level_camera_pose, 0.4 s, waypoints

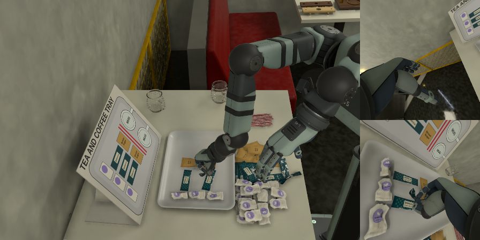R 14 1008 851, 7 100 -4, -70 8 71, 0, tips 14 31 90, 16 42 91, 6 37 59, -9 34 53. L 166 608 529, 0 100 0, 91 0 42, 81, tips 13 10 103, 18 -89 104, 3 -89 105, -11 -90 102. Base. Camera 1065, -5 66 75, 100 7 0
R503752463507600496430508571000t500500500i500500500m500500500r500500500 L541652382500600500591500542081t500500500i500500500m500500500r500500500 B500500500

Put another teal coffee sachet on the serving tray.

R496757461508599494420510560000t500502499i500498499
